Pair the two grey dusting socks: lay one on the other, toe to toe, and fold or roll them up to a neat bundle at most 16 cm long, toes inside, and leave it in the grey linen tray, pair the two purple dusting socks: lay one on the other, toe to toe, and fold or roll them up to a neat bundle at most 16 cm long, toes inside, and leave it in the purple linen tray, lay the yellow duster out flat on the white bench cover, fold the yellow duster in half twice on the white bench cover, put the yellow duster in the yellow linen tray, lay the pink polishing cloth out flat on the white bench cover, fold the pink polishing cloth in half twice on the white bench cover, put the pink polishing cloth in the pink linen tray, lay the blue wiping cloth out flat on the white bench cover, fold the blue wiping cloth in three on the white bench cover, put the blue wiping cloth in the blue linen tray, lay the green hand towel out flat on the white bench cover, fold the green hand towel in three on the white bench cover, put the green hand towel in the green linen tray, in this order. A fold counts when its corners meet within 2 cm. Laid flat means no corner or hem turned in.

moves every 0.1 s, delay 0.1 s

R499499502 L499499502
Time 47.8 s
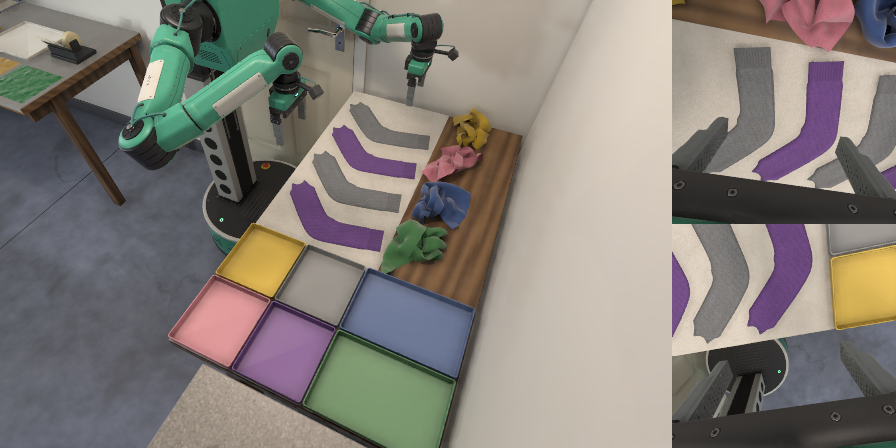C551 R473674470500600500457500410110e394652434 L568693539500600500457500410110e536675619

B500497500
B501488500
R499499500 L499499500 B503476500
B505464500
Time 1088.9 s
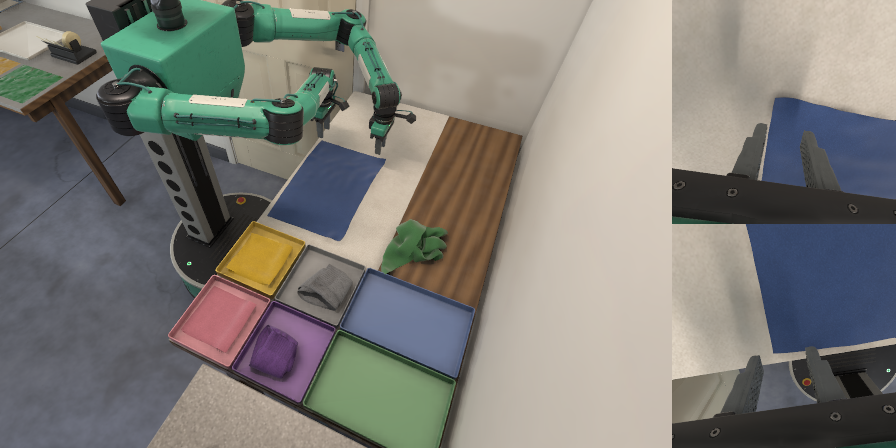C551 R492741550500600500458500409044e468661463 L543741526499600500457499409035e516674615

R501516501 L500516501
R501520501500500500497 L499519502500500500503
R500521501e499511507 L500520502
R500519502500500500500 L500519501
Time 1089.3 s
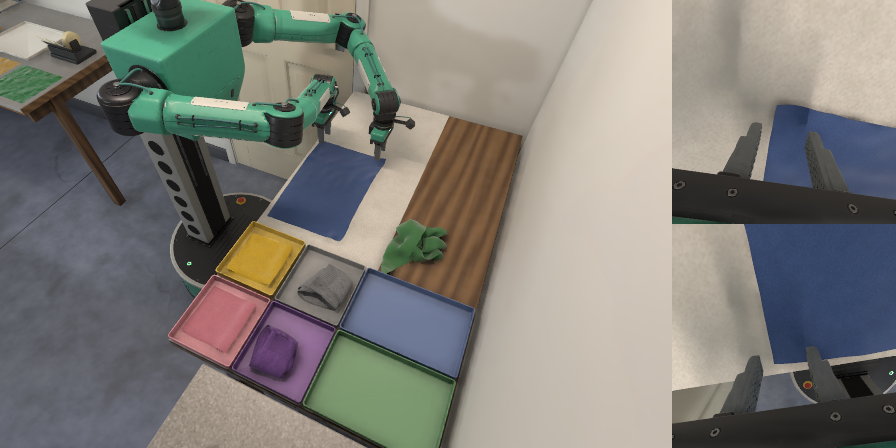C551 R493749550500600500458500409045e468666465 L543749527500600500457500409045e515677614

R499517501 L500517500
R499514500500500500494e498517501 L499514499500500500494
R499507498e498513497 L498507498
R498502496501500499494 L497501497501500499494
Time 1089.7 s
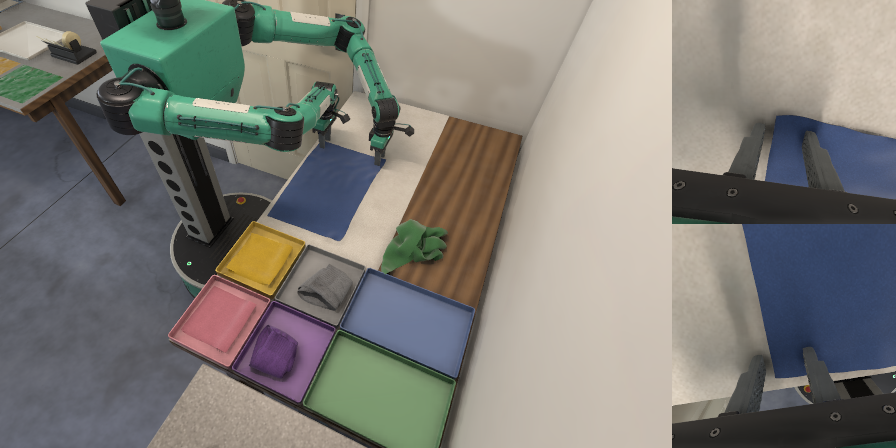C551 R493755551499600499458499409038e467671466 L544755527500600500458499409039e514680613

R498501496 L497501496
R498501496500500500493 L497501497500500500495
R498501496 L497501497
R498501496 L497501497
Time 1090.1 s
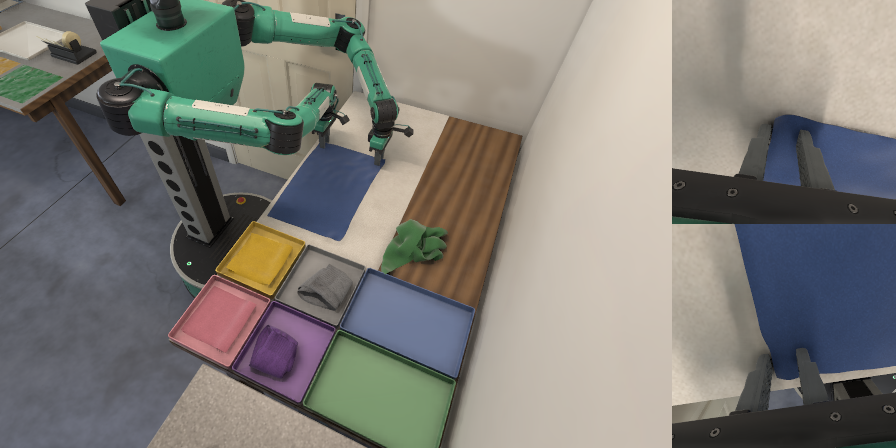C551 R493755550500600500458500409026e467671465 L543755526500600500458500409027e515680613

hold
R498501497
hold
R498501499500500500504
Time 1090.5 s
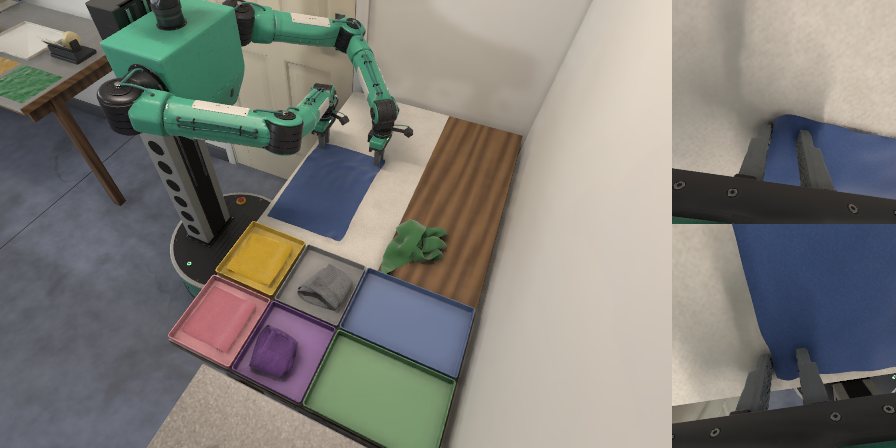C551 R492755549500600500458500409026e467671464 L543755525500600500458500409027e515680612

R498501499500500500495 L499501499501501500493
R498501497 L498501498
R498501496500500500490 L497501496500500500490
R498501496 L497501497500500500494
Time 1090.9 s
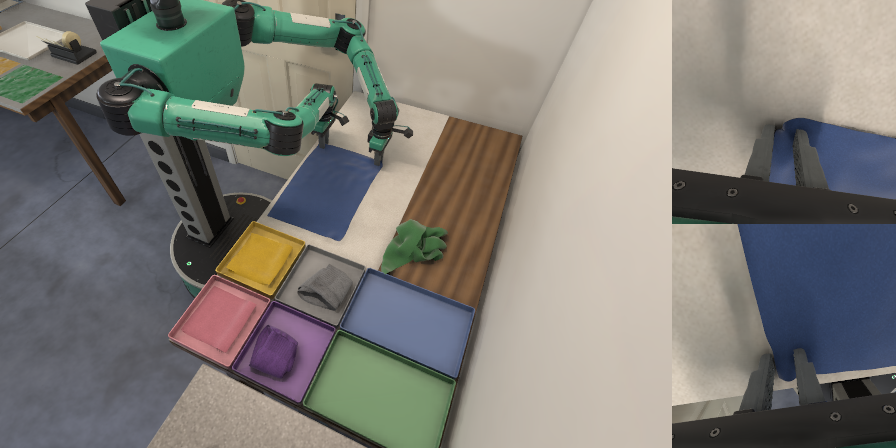C551 R492755548500600500458500409014e467671464 L542754525500600500457500410017e515680612

R497501496500500500496 L498501496500500500492
R497501495 L497501496
R497501495500500500495 L497501496500500500495
R497501496 L497501495
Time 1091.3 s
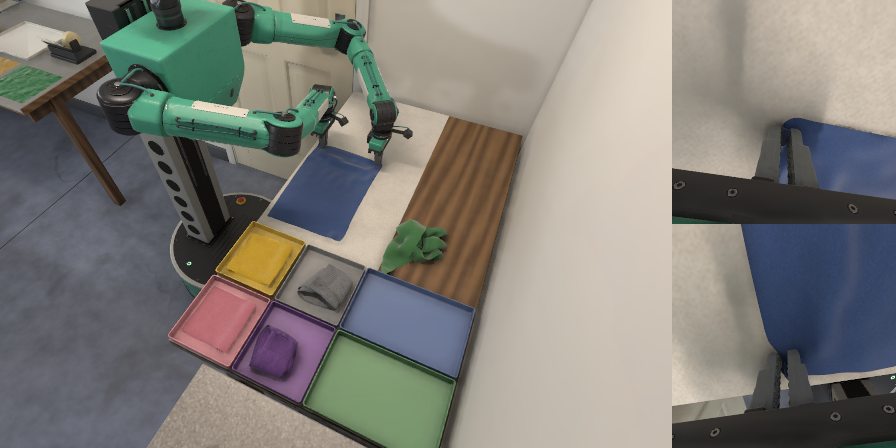C551 R492754547500600500458500409002e467671462 L542754524500600500457500410002e515680611

R497502496 L497501496
hold
L498501498
hold
hold
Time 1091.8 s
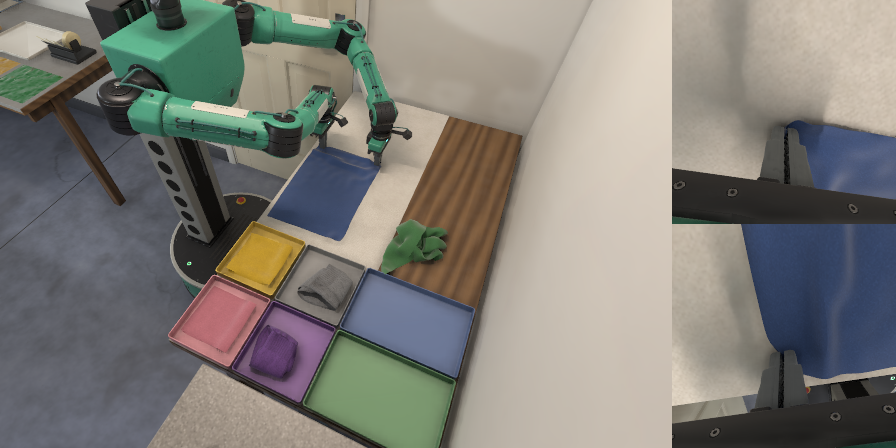C551 R491754546500600500458500409002e467670461 L541754523500600500457500410002e515681610

R497494497 L498494497
R496486496 L497486496
R496478494 L495478495
R495474493 L494474494
R493474490e500483487 L493474491
